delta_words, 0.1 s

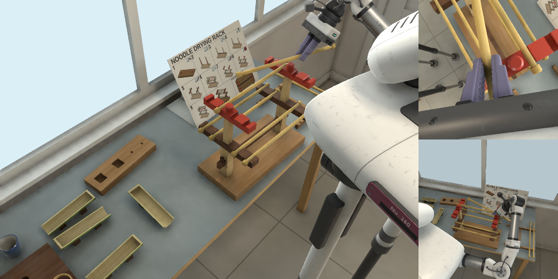R 294 690 1035, -51 82 -24, -43 0 90, 11. Base. Camera 1100, 0 72 69, 100 0 0

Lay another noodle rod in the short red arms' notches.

R left 22 down 8 near 53 tipnear 1 ccw 11 close 11 B500500500
